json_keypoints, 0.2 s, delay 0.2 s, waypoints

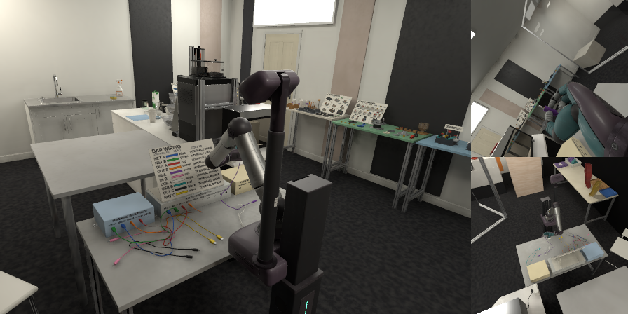R 545 -234 396, 61 -78 12, -79 -62 0, 0, tips 18 36 106, 18 56 108, 6 45 62, -10 43 56, -22 42 51. Base. Camera -656 796 901, 73 -59 -34, -62 -78 4
{"arm": {"points": [471.7, -140.2, 381.9, 553.2, -227.7, 396.2, 537.5, -240.1, 396.3], "thumb": [17.7, 36.0, 105.8], "index": [18.5, 56.5, 108.0], "middle": [6.0, 45.0, 62.4], "ring": [-10.3, 42.7, 56.0], "little": [-22.0, 42.0, 50.8]}, "base": [0.0, 0.0, 0.000]}

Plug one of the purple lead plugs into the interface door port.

{"arm": {"points": [461.3, -121.4, 495.1, 546.3, -201.7, 524.0, 531.2, -215.2, 524.0], "thumb": [19.7, 51.0, 97.8], "index": [21.5, 41.5, 99.0], "middle": [6.0, 44.3, 63.1], "ring": [-9.7, 41.5, 56.4], "little": [-21.5, 42.0, 50.8]}, "base": [0.2, -0.1, 0.000]}
